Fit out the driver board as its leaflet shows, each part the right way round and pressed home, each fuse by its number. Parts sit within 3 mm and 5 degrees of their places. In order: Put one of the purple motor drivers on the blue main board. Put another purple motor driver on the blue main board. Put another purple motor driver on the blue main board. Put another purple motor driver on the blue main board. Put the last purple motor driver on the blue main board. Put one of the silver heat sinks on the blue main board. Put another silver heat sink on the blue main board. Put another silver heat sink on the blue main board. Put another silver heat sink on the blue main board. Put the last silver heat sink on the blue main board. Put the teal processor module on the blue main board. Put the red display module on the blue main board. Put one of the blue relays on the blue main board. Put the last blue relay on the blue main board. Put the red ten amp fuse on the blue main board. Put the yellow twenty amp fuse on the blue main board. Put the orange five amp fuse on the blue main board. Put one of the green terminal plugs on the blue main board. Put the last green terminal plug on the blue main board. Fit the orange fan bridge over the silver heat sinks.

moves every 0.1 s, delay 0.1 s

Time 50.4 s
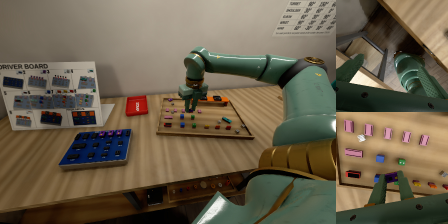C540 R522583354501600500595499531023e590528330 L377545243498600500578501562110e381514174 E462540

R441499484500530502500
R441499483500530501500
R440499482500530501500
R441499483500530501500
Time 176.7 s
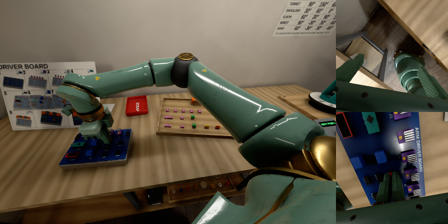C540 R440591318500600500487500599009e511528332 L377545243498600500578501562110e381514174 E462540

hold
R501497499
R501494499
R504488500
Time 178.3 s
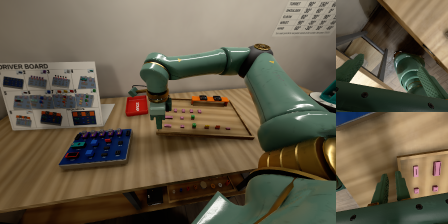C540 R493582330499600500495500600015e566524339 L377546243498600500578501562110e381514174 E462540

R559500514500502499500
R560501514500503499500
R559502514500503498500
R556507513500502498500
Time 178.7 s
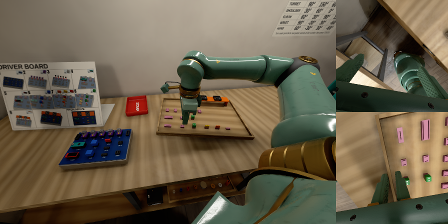C540 R518583337499600500499500600015e592530329 L377546243498600500578501562110e381514174 E462540

R551514512500502499500
R541519509500502499500
R527519506
R515515503
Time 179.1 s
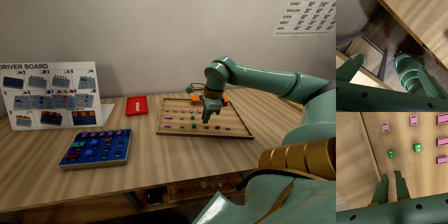C540 R540588342499600500502500600015e608540315 L376545243498600500578501562110e381514174 E462540

R507509502500501499500
R502504500
hold
hold
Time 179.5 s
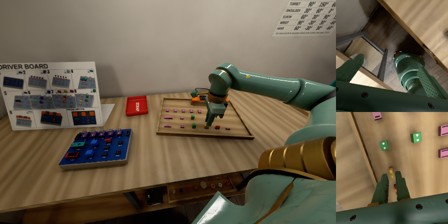C540 R544593343500600499503501600015e611542312 L377545243498600500578501562110e381514174 E462540

hold
R500502500
R500506500
R500509499
R501510499
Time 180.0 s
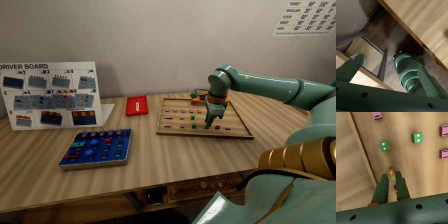C540 R544594343500600500503500600015e611542313 L377545243498600500578501562110e381514174 E462540

R501507500
R500503500
hold
R500500499
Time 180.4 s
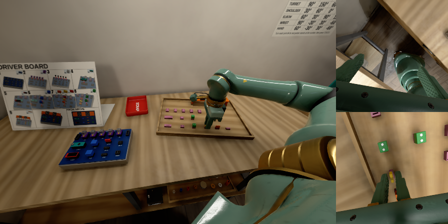C540 R544597343500600500503500600015e611542312 L377545243498600500578501562110e381514174 E462540

R500500499500500500485
hold
hold
hold
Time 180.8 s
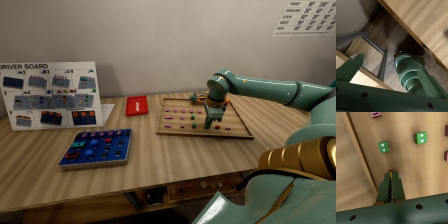C540 R544597343500600500503500600004e611542312 L377545243498600500578501562110e381514174 E462540

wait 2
R500497500
R500493500
R500486500e500502499
R500482500e499502501
R500486500
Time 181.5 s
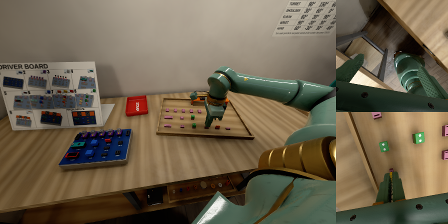C540 R544594343500600500503500600004e611543312 L377545243498600500578501562110e381514174 E462540

R501491500
hold
hold
hold
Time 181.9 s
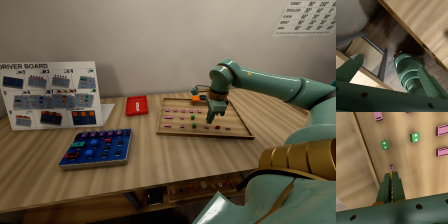C540 R544590343500600500503500600004e611542313 L377545243498600500578501562110e381514174 E462540

R500496499
R499492499
R493486497
R485482495500499500500
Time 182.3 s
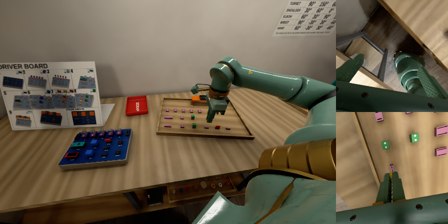C540 R543587342500600500503500600004e610542313 L377545243498600500578501562110e381514174 E462540

R472486491500498500500
R460494488500498500500
R451499484500498500500
R444500482500498501500e455475533
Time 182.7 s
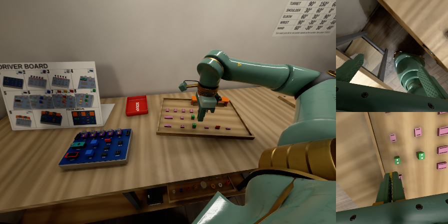C540 R529583338501600500501500600004e602536322 L377545243498600500578501562110e381514174 E462540

R441500481499497501500e448476532
R441500481499497501500e443480527
R441500482500497501500
R442499482500498502500
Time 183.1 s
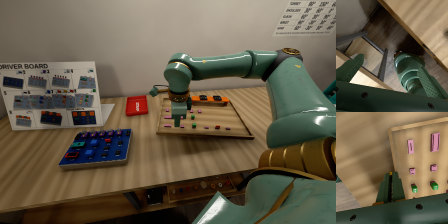C540 R504583330502600500497500600004e579525335 L377545243498600500578501562110e381514174 E462540

R442499481500498502500
R441500481500497501500
R441501482500497501500
R441500483500497501500
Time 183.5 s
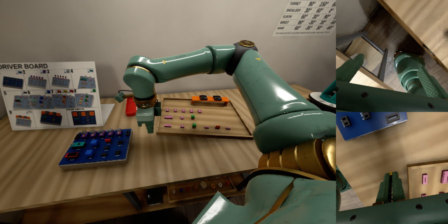C540 R475583321501600500492500600004e545521341 L377545243498600500578501562110e381514174 E462540

R443500483500498501500
R444500482500498502500
R448504484500497502500
R455507487
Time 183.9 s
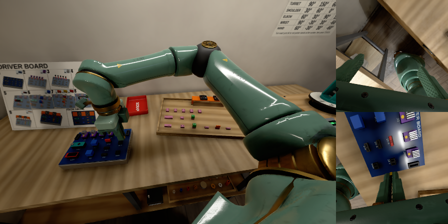C540 R453583314501600499489501599004e525521337 L377545243498600500578501562110e381514174 E462540

R468510490500499501500
R480511494
R491508498
R497505500
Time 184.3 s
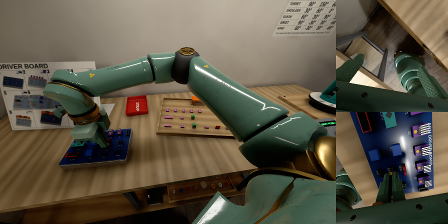C540 R441587311501600499487501599004e511524331 L377545243498600500578501562110e381514174 E462540

hold
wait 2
R501500500
R501501500
R501504500
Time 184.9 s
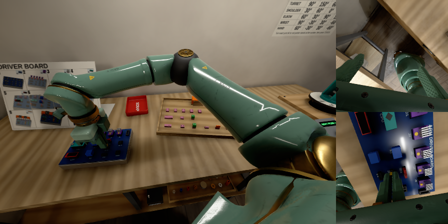C540 R440588311500600499487501599004e510525331 L377545243498600500578501562110e381514174 E462540

R501505500
R501505500
hold
hold
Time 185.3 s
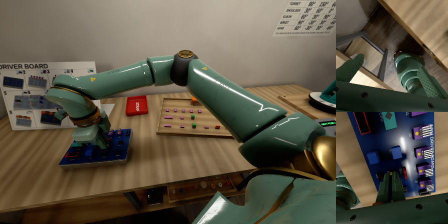C540 R440589311500600500487500599004e510526332 L377545243498600500578501562110e381514174 E462540

R501504499
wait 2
R500506500
R500508500
R501509499
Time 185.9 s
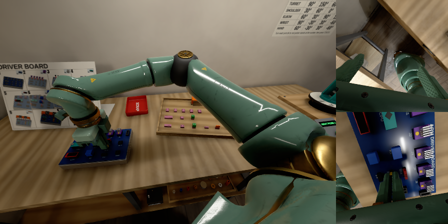C540 R440590311500600500487500599004e510526332 L377545243498600500578501562110e381514174 E462540

R501508499
R501507499
hold
R501504499
R501501499
R501500499
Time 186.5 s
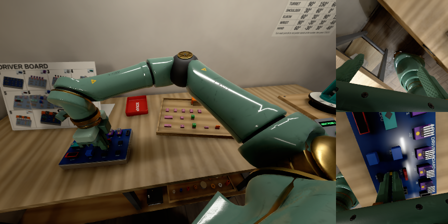C540 R440591311500600500487500599004e510526332 L377545243498600500578501562110e381514174 E462540

R501499499
hold
R501500499
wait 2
R501500499500500500514
R501500499500500500507
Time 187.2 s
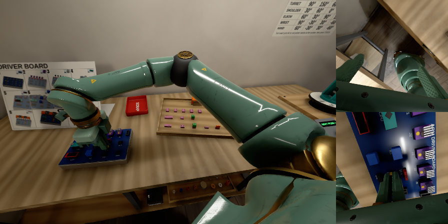C540 R440591311500600500487500599004e510526332 L377545243498600500578501562110e381514174 E462540

hold
hold
R500498500
R500494500
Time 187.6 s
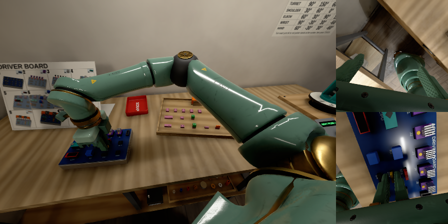C540 R441591311500600500487500599011e510526332 L377545243498600500578501562110e381514174 E462540

R504488501
R510480502
R521479505
R535487509500501500500
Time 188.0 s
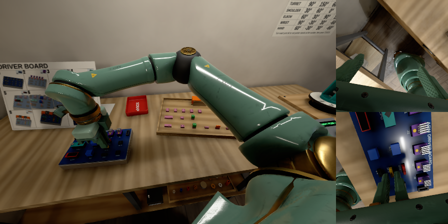C540 R442585311500600500487500599011e513523332 L377545243498600500578501562110e381514174 E462540

R546495512500502500504
R554499514500502499500
R558500515500502499500
R559500515500503499500
